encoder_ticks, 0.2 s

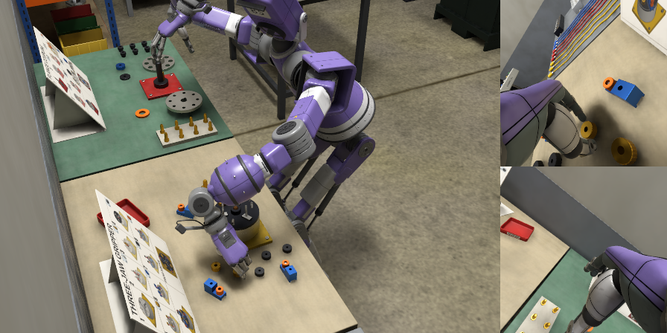R joints 132 48 -52 125 -94 115 -109, 422 -156 331, 0 0 -100, 100 0 0, 96, tips 15 -12 123, 21 106 124, 4 106 125, -13 107 122. L joints 130 51 -125 61 78 -92 107, 515 519 23, -24 -4 -97, 17 -98 0, 20, tips 15 -22 124, 15 -71 126, 6 -43 74, -10 -40 65. Torso joints 359. Base. Camera 888 1447 1211, -32 -70 -64, -90 43 -2
3555,2592,1461,3471,978,3354,803,96,15,-12,123,21,106,124,4,106,125,-13,107,122,3524,2624,623,2748,2930,1004,3260,20,15,-22,124,15,-71,126,6,-43,74,-10,-40,65,359,0,0,2048

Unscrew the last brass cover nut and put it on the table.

3556,2592,1461,3472,979,3354,804,96,15,-12,123,21,106,124,4,106,125,-13,107,122,3574,2664,619,2831,2889,1000,3227,20,15,-22,124,16,-71,126,6,-43,73,-10,-40,65,359,0,0,2048
